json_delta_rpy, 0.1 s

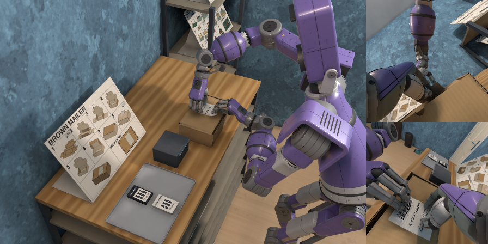R 543 -119 915, -10 -18 -98, 9 98 -19, 28, tips 15 25 124, 21 68 125, 4 68 125, -12 69 122. L 473 -130 919, 88 -2 -47, -47 7 -88, 0, tips 15 -42 124, 21 -52 125, 4 -52 125, -13 -49 121. Base. Camera 66 1130 2067, 30 -66 -68, -91 -41 0

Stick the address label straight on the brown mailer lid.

{"right": {"position": {"x": 0.0, "y": 0.0, "z": -1.0}}, "left": {"position": {"x": -0.9, "y": -0.4, "z": 0.9}, "thumb": {"thumb_x": -1.0, "thumb_y": 6.0, "thumb_z": 2.0}, "index": {"index_x": -0.9, "index_y": -4.0, "index_z": 1.0}, "middle": {"middle_x": 0.0, "middle_y": -2.0, "middle_z": 1.0}}}
